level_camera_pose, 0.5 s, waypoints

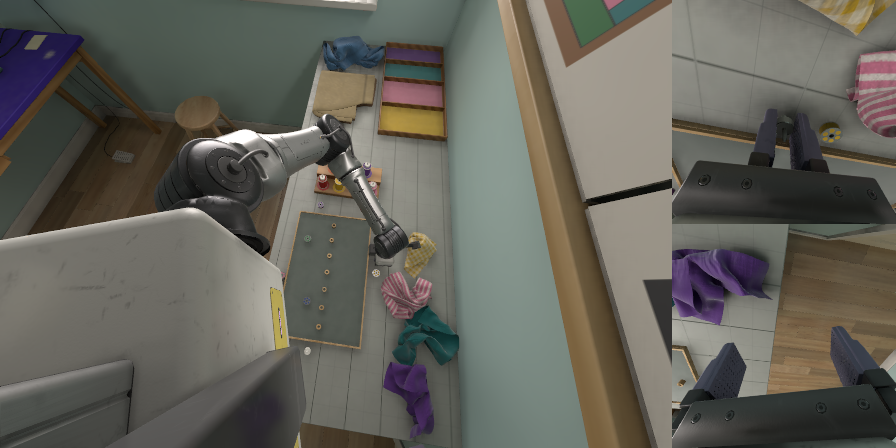R 194 666 -345, 0 100 0, 20 0 -98, 94. L 154 788 186, 0 100 0, -6 0 -100, 18. Head 79 69. Camera 814, 0 93 36, 100 0 0
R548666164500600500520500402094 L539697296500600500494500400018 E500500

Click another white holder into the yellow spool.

L536686300500600500494500400008 E499500
